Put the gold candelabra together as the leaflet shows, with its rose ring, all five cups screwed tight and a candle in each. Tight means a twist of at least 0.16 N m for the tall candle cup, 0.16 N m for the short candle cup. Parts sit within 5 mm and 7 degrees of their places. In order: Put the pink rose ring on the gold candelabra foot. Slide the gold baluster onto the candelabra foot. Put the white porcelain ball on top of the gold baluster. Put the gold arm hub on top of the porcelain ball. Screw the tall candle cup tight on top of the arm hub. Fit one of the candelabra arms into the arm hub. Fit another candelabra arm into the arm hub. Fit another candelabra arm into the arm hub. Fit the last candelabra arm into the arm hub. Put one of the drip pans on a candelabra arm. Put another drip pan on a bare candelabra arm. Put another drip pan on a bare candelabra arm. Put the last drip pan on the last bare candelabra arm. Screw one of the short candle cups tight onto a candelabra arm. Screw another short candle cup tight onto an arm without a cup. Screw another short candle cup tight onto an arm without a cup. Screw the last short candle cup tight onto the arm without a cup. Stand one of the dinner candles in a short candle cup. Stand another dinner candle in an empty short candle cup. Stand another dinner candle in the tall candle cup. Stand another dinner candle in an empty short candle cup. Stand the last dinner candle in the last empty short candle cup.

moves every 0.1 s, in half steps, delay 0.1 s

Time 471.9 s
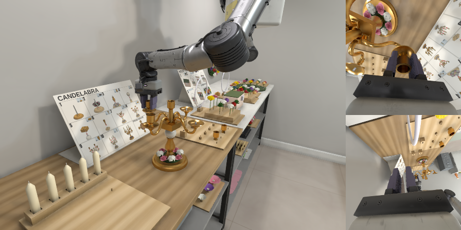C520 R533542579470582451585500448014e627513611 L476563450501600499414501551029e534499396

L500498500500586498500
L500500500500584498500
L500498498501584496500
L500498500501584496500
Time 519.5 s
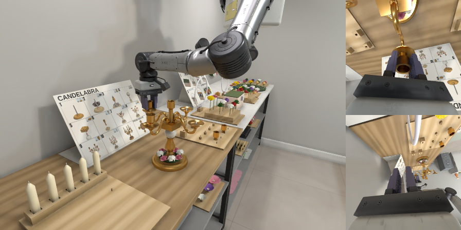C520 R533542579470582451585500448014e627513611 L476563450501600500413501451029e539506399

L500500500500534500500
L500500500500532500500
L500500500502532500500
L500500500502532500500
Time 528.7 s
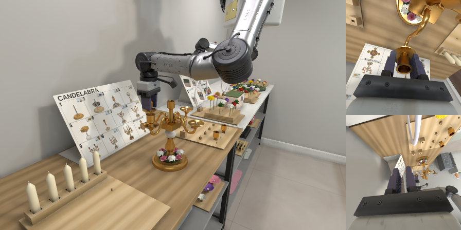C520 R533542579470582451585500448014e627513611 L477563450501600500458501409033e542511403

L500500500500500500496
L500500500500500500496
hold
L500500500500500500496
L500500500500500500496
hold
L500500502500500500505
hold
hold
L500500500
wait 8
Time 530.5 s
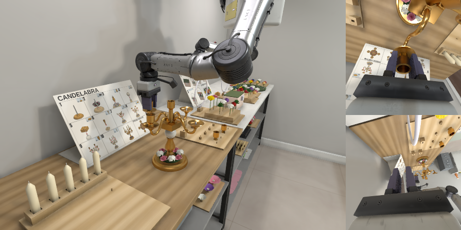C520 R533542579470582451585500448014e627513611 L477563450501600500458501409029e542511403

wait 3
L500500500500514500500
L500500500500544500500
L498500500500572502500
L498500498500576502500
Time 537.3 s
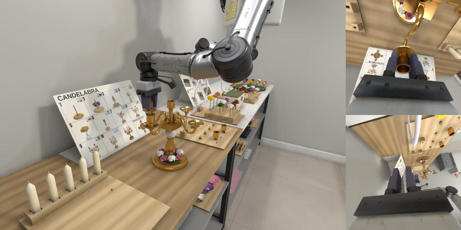C520 R533542579470582451585500448014e627513611 L477563450501600500447501415030e542510402

L498500500500520500500
L498500500500524500500
L500500500500524500500
L500500498500524500500
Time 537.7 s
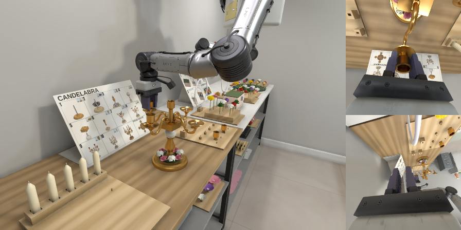C520 R533542579470582451585500448014e627513611 L477563451501600500435501424030e541508401

L500500498500522500500
L498500500500516500500
L498498502500510500500
L500498502500508502500
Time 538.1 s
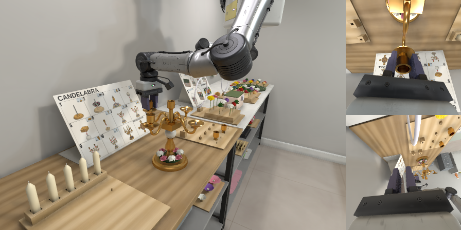C520 R533542579470582451585500448014e627513611 L477563450502600500427501431030e540507400

L500498502500508502500
L500500500500508500500
L498500500500508500500
L500500500500508500500
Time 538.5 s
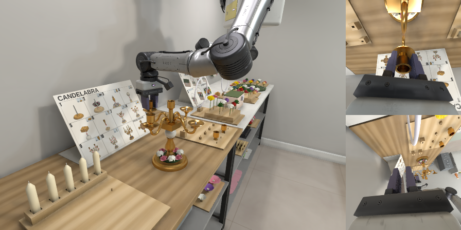C520 R533542579470582451585500448014e627513611 L477563451501600500424501436030e540507400

L500500500500508500500
L500500500500512500500
L500500498500518500500
L500500498500522500500
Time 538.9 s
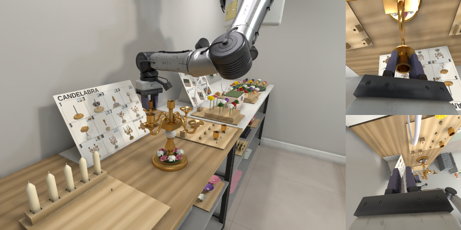C520 R533542579470582451585500448014e627513611 L477563451501600500418501442030e539506400

L500500500500522500500
L500500500500522500500
L500500500502524500500
L502500500502524500505
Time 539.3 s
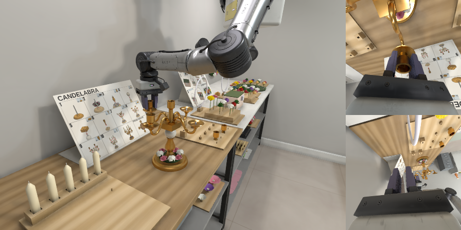C520 R533542579470582451585500448014e627513611 L477563451501600501410501456029e539505399

L500500498500524500500
L500500498500524500500
L500500500500520500500
L500500500500516500500
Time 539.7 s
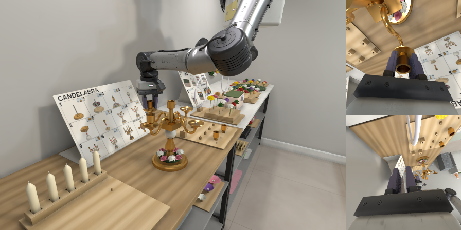C520 R533542579470582451585500448014e627513611 L477563451501600501405501470030e538504398

L500500500500512500500
L500500500500510500505
L500500500500508500500
L500500500500508500500
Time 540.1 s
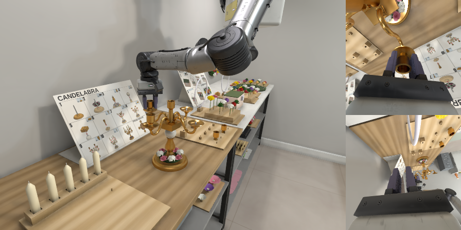C520 R533542579470582451585500448014e627513611 L477563451501600501403501476030e538503398

L498500500500508500500
L500500500500510500500
L500500500500510500500
L500500500500496500500
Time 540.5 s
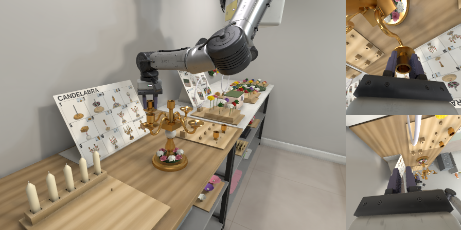C520 R533542579470582451585500448014e627513611 L477563451501600500402501481030e537503397

hold
hold
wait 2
L500500500500500500515
hold
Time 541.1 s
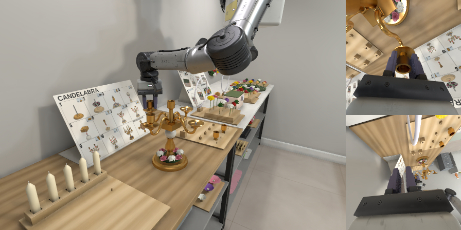C520 R533542579470582451585500448014e627513611 L477563451500600500402501478030e538503398

hold
hold
hold
hold
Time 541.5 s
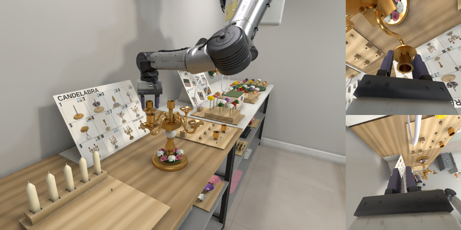C520 R533542579470582451585500448014e627513611 L477563451501600500402501478045e538503398

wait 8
L500500500500486500500
L502500498500462500500
L502500498500442500500
L502500498498434500500
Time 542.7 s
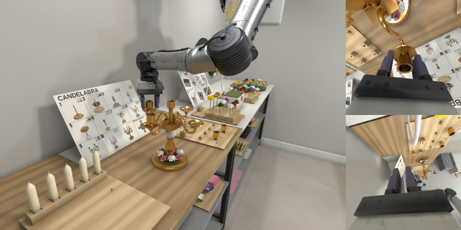C520 R533542579470582451585500448014e627513611 L477563450501600500407501462045e539505398

L502500500498434500500
L500500500498436500500
L500500500500450500500
L500500500500472500500
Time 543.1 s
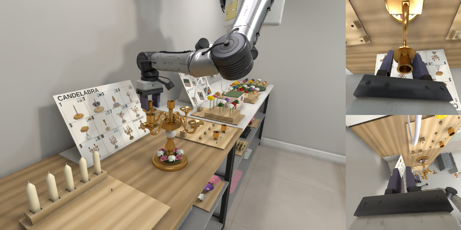C520 R533542579470582451585500448014e627513611 L477563450501600500434500425045e541508401

hold
hold
hold
L502500498
hold
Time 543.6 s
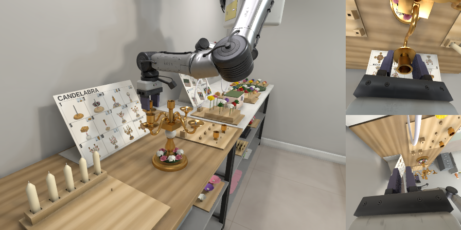C520 R533542579470582451585500448014e627513611 L477563450501600500439500420045e542509401

hold
hold
L498500500500500500460
L500500500500500500460
L500500500500500500460
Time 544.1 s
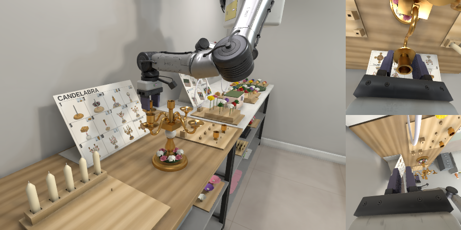C520 R533542579470582451585500448014e627513611 L478563450501600500439500421044e542509401

L500500500500500500460
hold
hold
hold
